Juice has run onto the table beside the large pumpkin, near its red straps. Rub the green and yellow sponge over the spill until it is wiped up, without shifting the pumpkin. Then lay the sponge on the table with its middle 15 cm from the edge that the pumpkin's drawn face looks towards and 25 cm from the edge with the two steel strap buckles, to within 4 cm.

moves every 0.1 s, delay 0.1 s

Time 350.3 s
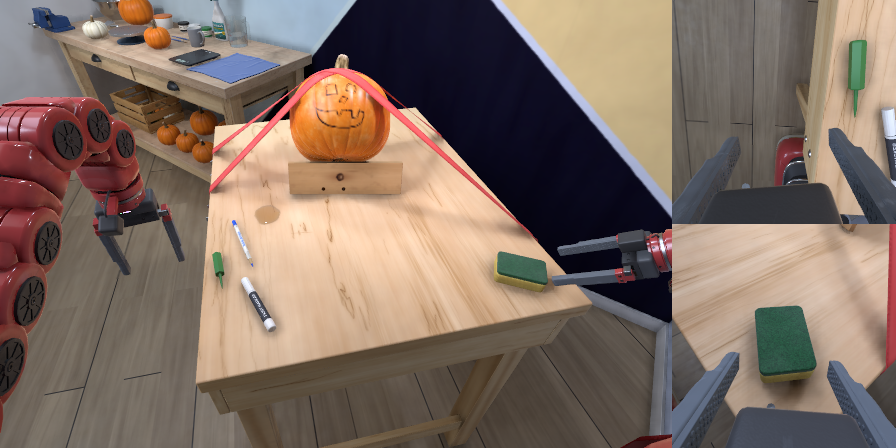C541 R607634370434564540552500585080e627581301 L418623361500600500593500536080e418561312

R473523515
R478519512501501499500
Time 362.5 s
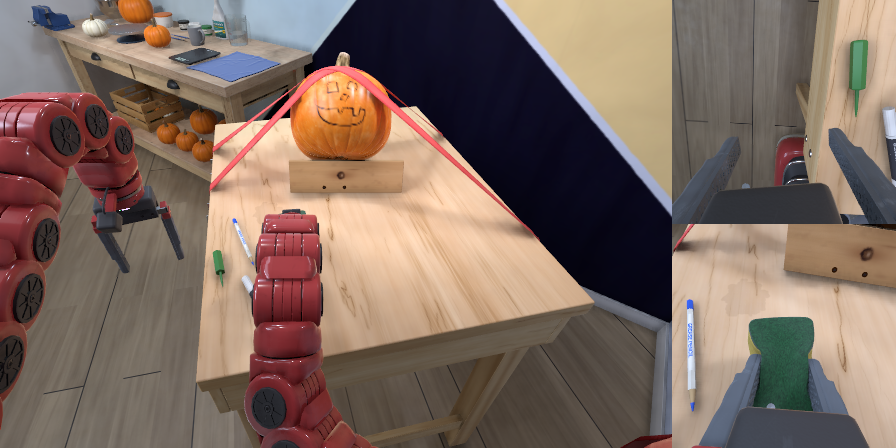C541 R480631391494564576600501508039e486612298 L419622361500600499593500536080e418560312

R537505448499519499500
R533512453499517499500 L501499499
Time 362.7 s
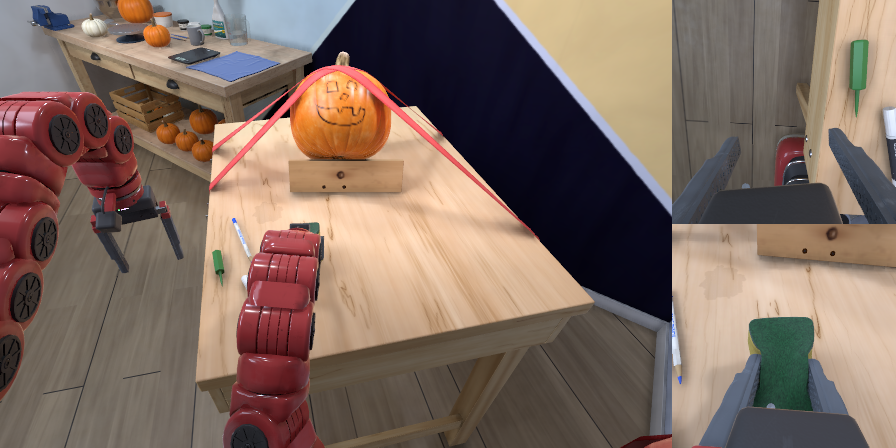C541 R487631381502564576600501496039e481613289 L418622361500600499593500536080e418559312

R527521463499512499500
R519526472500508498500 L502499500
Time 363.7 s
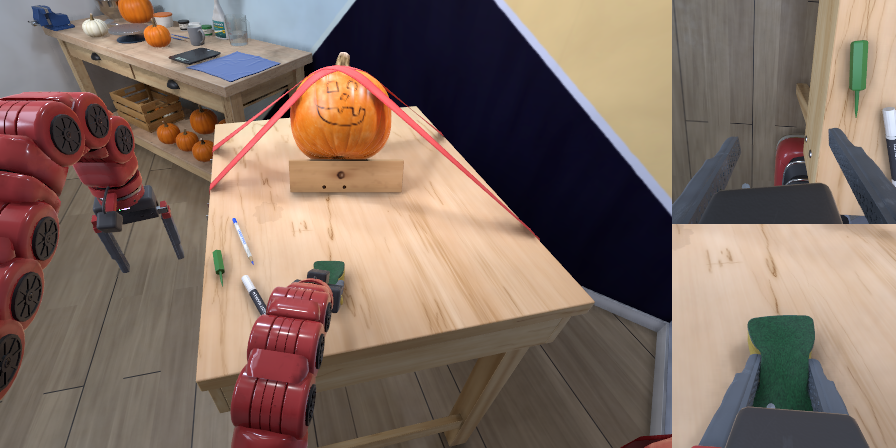C541 R497643367514565575598499482039e481623273 L419622361500600500593500536080e419559312

hold
hold
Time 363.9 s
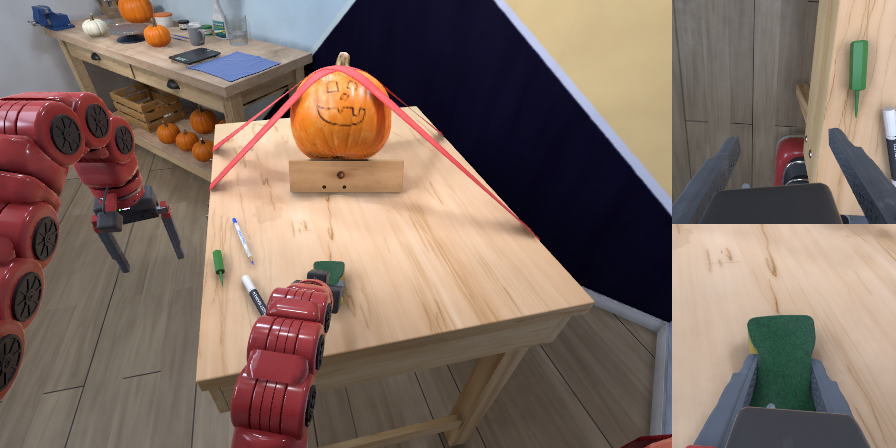C541 R497643367514565575598499482052e481623273 L419622361500600500593500536080e419559312

hold
hold
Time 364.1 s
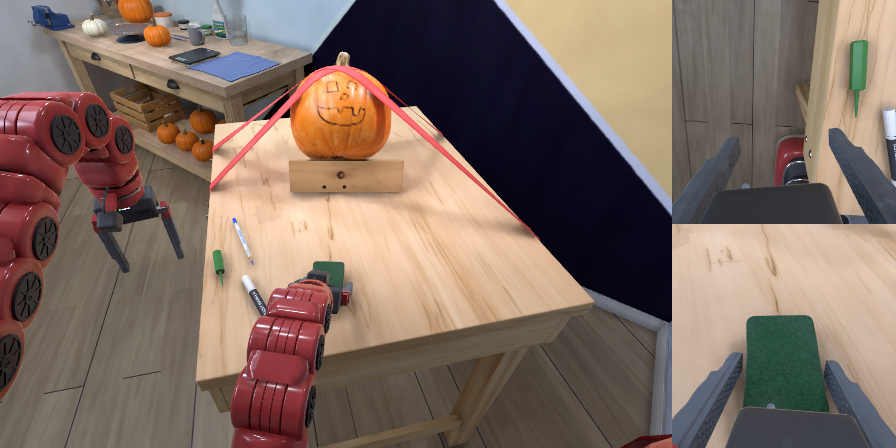C541 R497643367514565575598499482079e481623273 L419622361500600500593500536080e419559312

hold
hold
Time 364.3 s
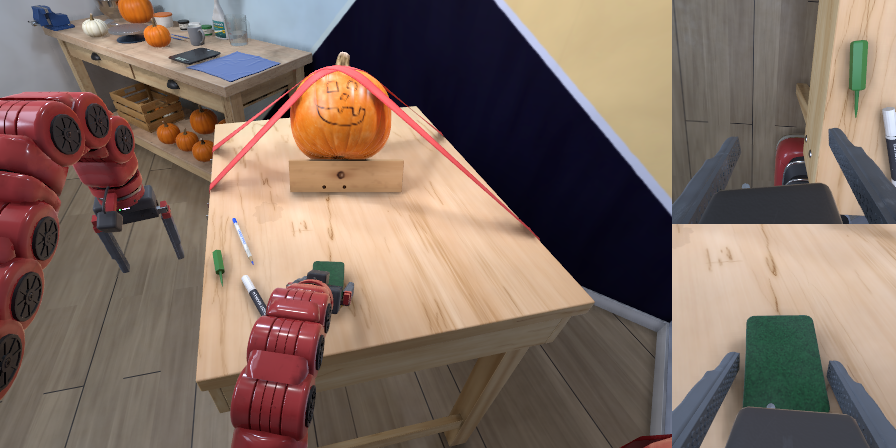C541 R497643367514565575598499482079e481623273 L419622361500600500593500536080e419559312

R501492497
R500482495
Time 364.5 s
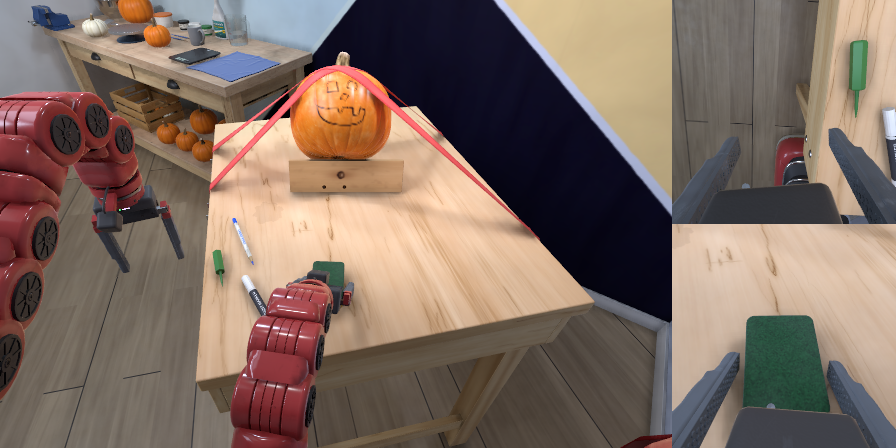C541 R497643367514565575598499482079e481623273 L419622361500600500593500536080e419559312

R499466492e490479504
R498454489e486471506
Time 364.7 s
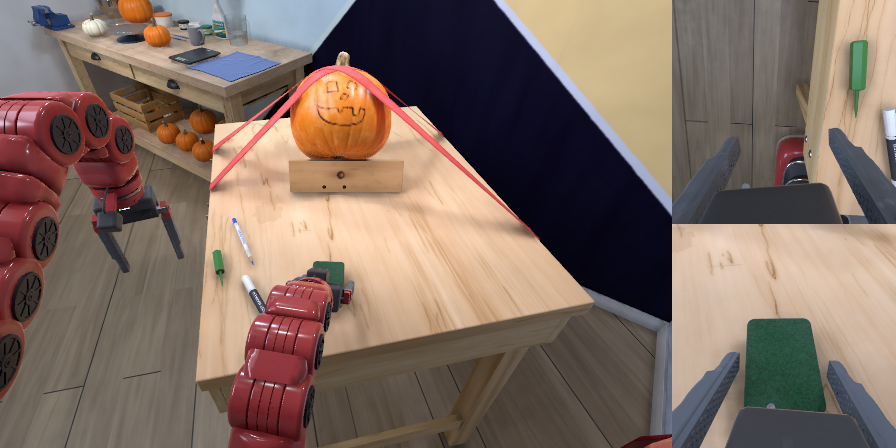C541 R497640366514565575598499482079e480622273 L419622361500600500593500536080e419559312

R498448487e484466507
R498450487e483464506
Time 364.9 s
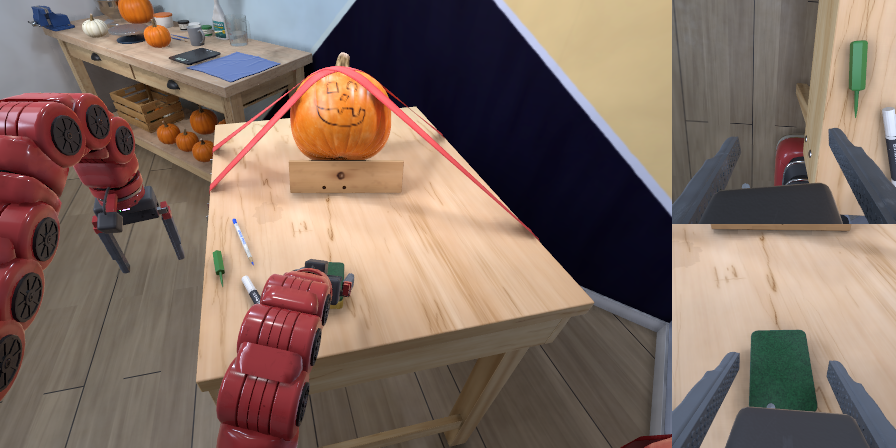C541 R496632364514565575598500482079e478618273 L419623361500600500593500536080e419560312

R499458490e486467502
R499471493e490473500 Le501499502
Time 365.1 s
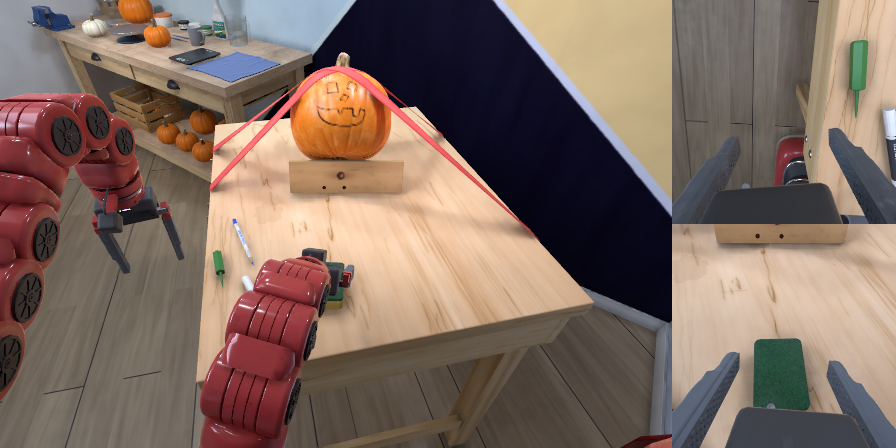C541 R496623361514565575598500482079e475612274 L419623361500600500593500536080e419560312

R500483496e494483499
R501491498e498492500
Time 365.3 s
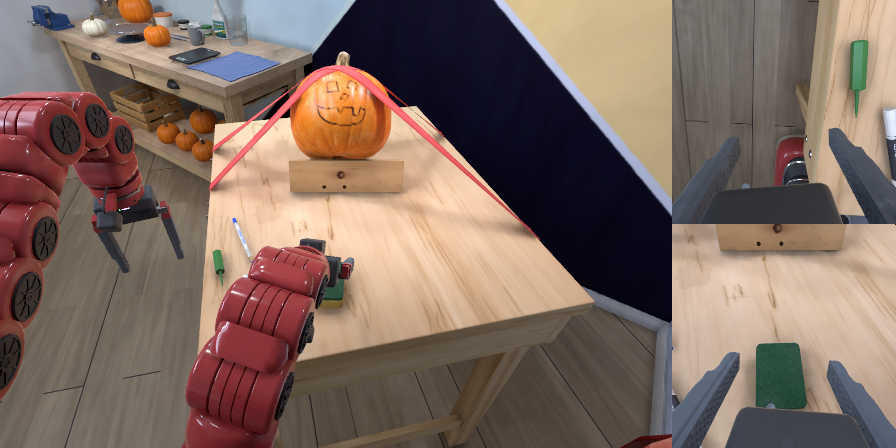C541 R495618360514565575598500482079e473606274 L419622361500600500593500536080e419559312

hold
hold
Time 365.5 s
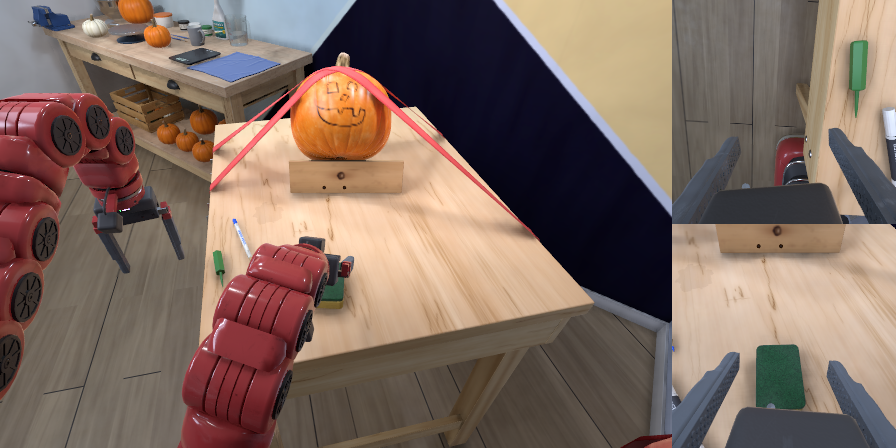C541 R496618360514565575598499482079e472604273 L419623361500600500593500536080e419560312

hold
hold
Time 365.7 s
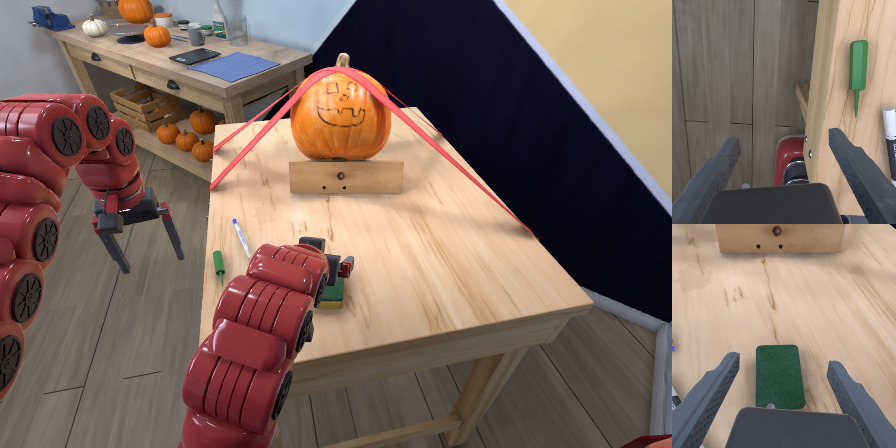C541 R496618360514565575598499482079e472604273 L419623361500600500593500536080e419560312

hold
hold
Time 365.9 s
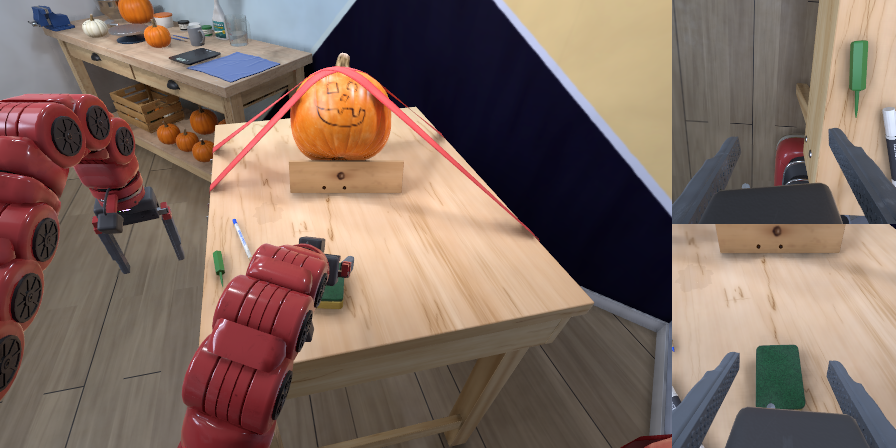C541 R496618360514565575598499482079e472604273 L419623361500600500593500536080e419560312

hold
hold
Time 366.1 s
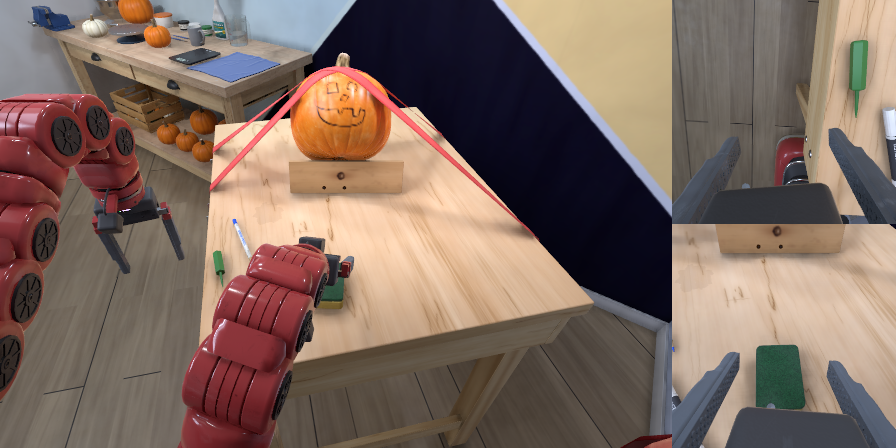C541 R496618360514565575598499482079e472604273 L419623361500600500593500536080e419560312

hold
hold
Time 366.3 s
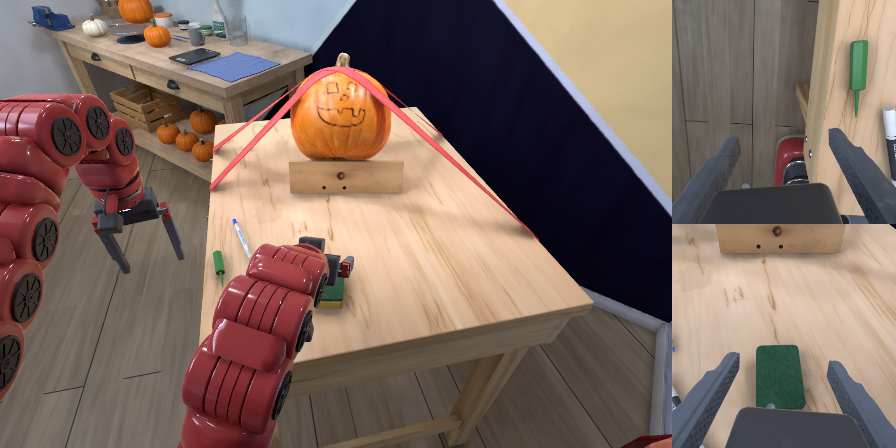C541 R496618360514565575598499482079e472604273 L419623361500600500593500536080e419560312

hold
hold
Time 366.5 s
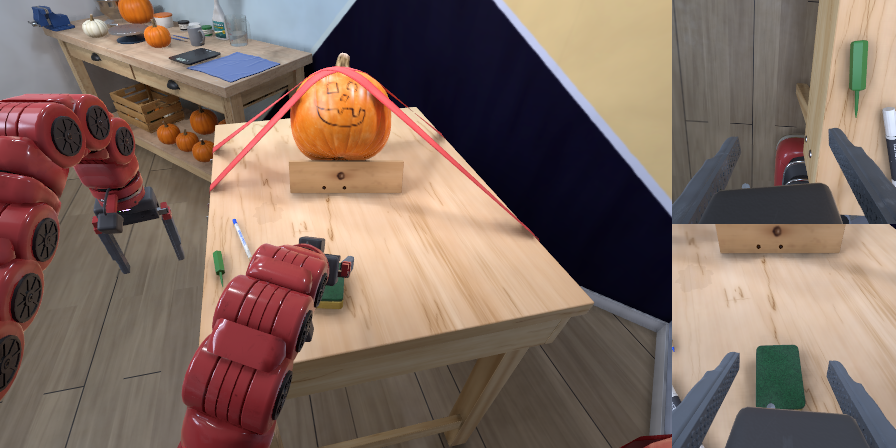C541 R496618360514565575598499482079e472604273 L419623361500600500593500536080e419560312

hold
hold
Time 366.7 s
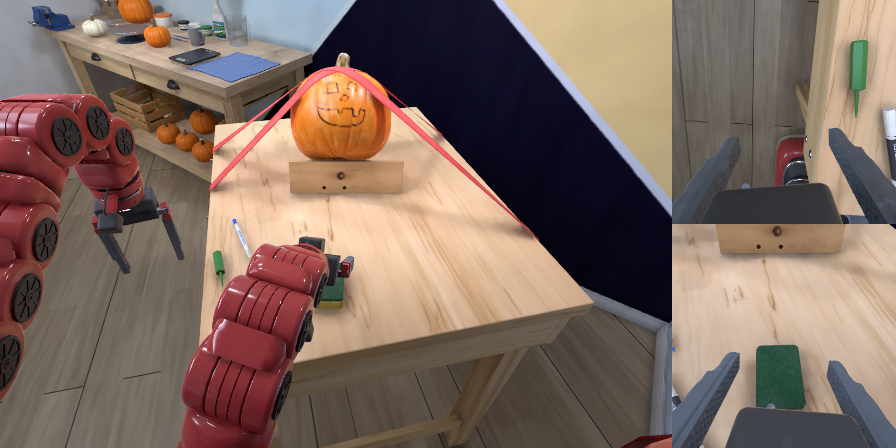C541 R496618360514565575598499482079e472604273 L419623361500600500593500536080e419560312

hold
hold
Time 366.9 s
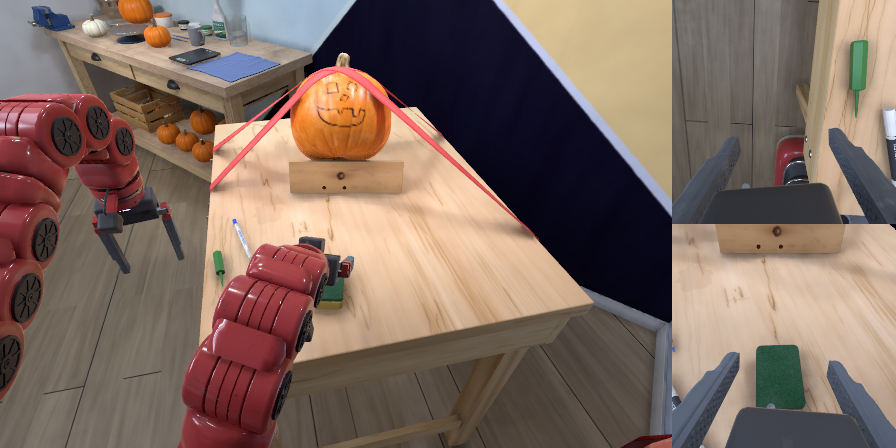C541 R496618360514565575598499482079e472604273 L419623361500600500593500536080e419560312

done
